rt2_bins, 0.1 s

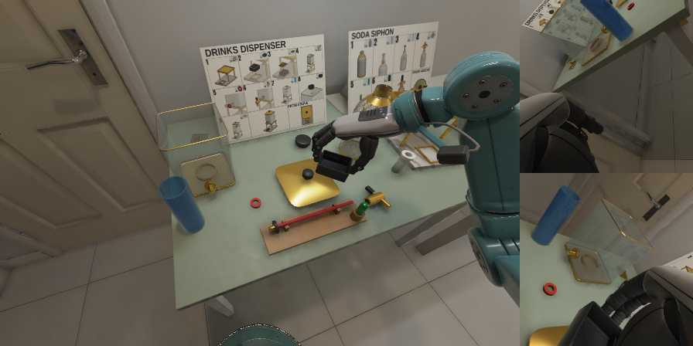R 485 -160 928, 5 9 -99, 44 89 10, 59, tips 15 8 125, 21 82 125, 4 83 125. L 193 502 834, 11 6 -99, -85 51 -6, 72, tips 15 12 123, 15 -105 124, 6 -44 75. Base. Head 0 50. Camera 202 0 1227, 64 0 -77, 0 -100 0

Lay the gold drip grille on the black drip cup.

0 128 128 128 128 128 128 137 128 128 128 128 128 128 128 128 128 128 128 128 128 128 128 65 128 128 128 128 128 128 128 128 128 124 152 117 128 128
